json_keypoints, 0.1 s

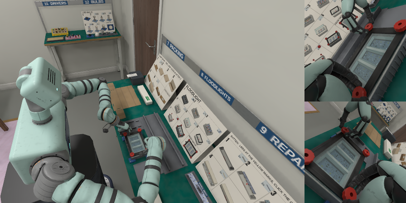R 476 -76 59, 0 -1 -100, 9 100 -1, 19, tips 12 24 104, 18 55 105, 3 54 105. L 380 74 58, -1 0 -100, -96 28 1, 18, tips 14 -25 104, 18 -55 105, 3 -57 105. Base. Camera 268 -573 920, 30 68 -67, 93 -38 4
{"right": {"points": [477.0, -74.4, 178.7, 474.8, -95.0, 58.9, 478.1, -56.4, 58.5], "thumb": [12.2, 23.5, 104.3], "index": [17.6, 55.3, 105.3], "middle": [3.4, 54.5, 104.6]}, "left": {"points": [381.0, 73.3, 178.0, 361.6, 79.2, 58.2, 398.6, 68.5, 57.8], "thumb": [13.8, -24.6, 103.7], "index": [17.8, -54.7, 104.7], "middle": [3.3, -56.7, 105.1]}, "base": [0.0, 0.0, 0.000]}

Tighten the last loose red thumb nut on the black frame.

{"right": {"points": [476.4, -72.8, 178.3, 468.8, -83.9, 58.4, 481.6, -63.6, 58.2], "thumb": [14.1, 33.1, 102.0], "index": [17.1, 49.2, 103.8], "middle": [3.6, 51.8, 103.7]}, "left": {"points": [379.7, 74.2, 178.7, 371.1, 82.4, 58.7, 389.0, 67.3, 58.7], "thumb": [12.8, -32.6, 101.7], "index": [17.8, -49.7, 103.7], "middle": [3.3, -51.7, 104.1]}, "base": [0.0, -0.1, 0.000]}
